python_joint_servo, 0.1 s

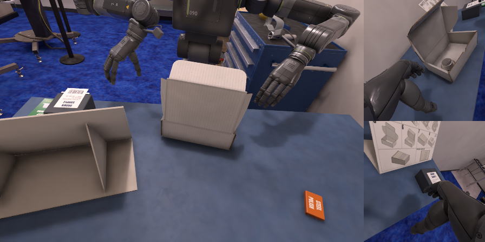R joints 82 45 -85 119 46 -104 107, 460 -206 129, 2 -1 -100, 79 -61 2, 91, tips 15 -6 124, 21 100 126, 4 100 125, -13 99 122, -27 97 106. L joints 52 82 -55 118 86 -43 8, 431 292 142, 5 -19 -98, -88 46 -13, 83, tips 15 3 124, 21 -96 125, 4 -96 125, -13 -96 122, -28 -98 106. Torso joints 300. Base. Camera 1017 109 503, -72 -11 -69, -23 97 8
right.servo_j([1.427, 0.780, -1.488, 2.085, 0.809, -1.820, 1.872])
right.gripper.move(0.091)
right.move_thumb(0.015, -0.006, 0.124)
right.move_index(0.021, 0.100, 0.126)
right.move_middle(0.004, 0.100, 0.125)
right.move_ring(-0.013, 0.099, 0.122)
right.move_little(-0.027, 0.097, 0.106)
left.servo_j([0.915, 1.426, -0.962, 2.061, 1.493, -0.756, 0.143])
left.gripper.move(0.083)
left.move_thumb(0.015, 0.003, 0.124)
left.move_index(0.021, -0.096, 0.125)
left.move_middle(0.004, -0.096, 0.125)
left.move_ring(-0.013, -0.096, 0.122)
left.move_little(-0.028, -0.098, 0.106)
torso.move(0.300)
base.move(0.000, 0.000, 0.000)

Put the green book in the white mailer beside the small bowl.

right.servo_j([1.418, 0.862, -1.459, 1.960, 0.807, -1.788, 1.831])
right.gripper.move(0.090)
right.move_ring(-0.013, 0.100, 0.122)
right.move_little(-0.028, 0.100, 0.104)
left.servo_j([0.916, 1.426, -0.961, 2.061, 1.492, -0.758, 0.143])
left.gripper.move(0.084)
left.move_thumb(0.015, 0.002, 0.124)
